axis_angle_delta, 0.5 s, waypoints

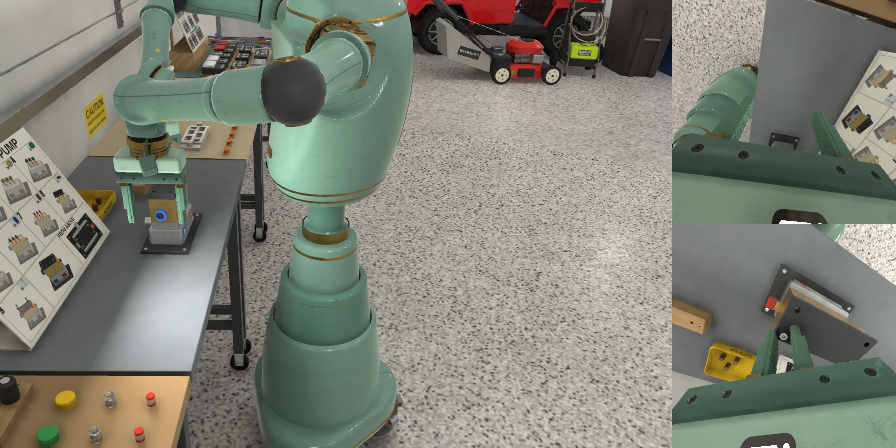R 395 -42 1005, 0 1 -100, -47 89 1, 18. L 398 328 1070, 0 0 -100, 98 -21 0, 77. Base. Camera 331 1276 1567, -24 -84 -49, -97 25 4

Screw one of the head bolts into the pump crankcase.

right position: 0.0 0.1 0.0; rotation: -0.03 -0.06 1.00 7.3; gripper: 0.7
left position: 0.0 0.0 0.0; rotation: 0.00 -0.99 -0.16 0.1
base: 0.0 0.0 0.0
